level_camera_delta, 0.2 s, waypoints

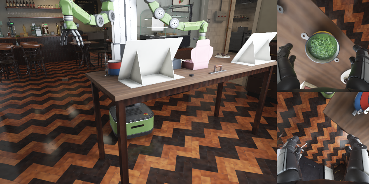R -466 107 1291, 0 100 0, 93 0 -38, 126, tips 18 -74 147, 18 74 147, -18 74 147, -18 -74 147. L 643 254 1900, 0 100 0, 37 0 93, 126, tips 18 86 139, 18 -86 139, -18 -86 139, -18 86 139. Base. Camera 1160, -1 34 94, 100 2 0

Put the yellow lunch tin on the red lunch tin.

R500500500i500500500m500500500r500500500 L508514494500503500500t500500499i500500500m500500500r500500500 B500500500
